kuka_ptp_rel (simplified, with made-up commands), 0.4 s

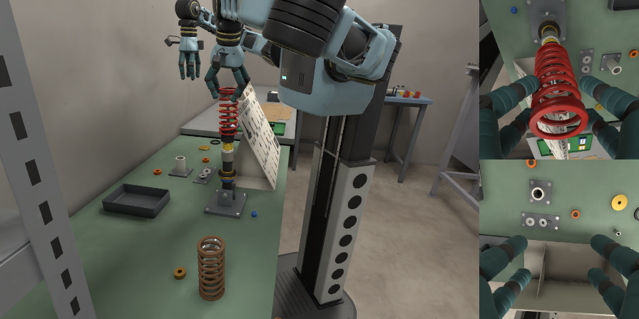R joints 127 81 -106 119 -75 105 -28, 378 -341 389, 0 0 -100, -39 -92 0, 57, tips 19 -36 131, 19 37 131, -19 37 131, -19 -37 131. L joints 103 32 -82 121 -70 82 57, 325 -1 379, -5 -26 -97, 83 -55 10, 36, tips 19 26 131, 19 -26 131, -19 -30 131, -19 31 132. Torso joints 740. Base. Camera 522 731 511, -29 -87 -40, -95 30 3

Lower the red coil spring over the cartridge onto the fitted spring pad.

R: GRIP(57.0)
L: PTP_REL {A1 -4.63, A2 0.76, A3 -5.03, A4 2.64, A5 -7.25, A6 -4.57, A7 0.19}
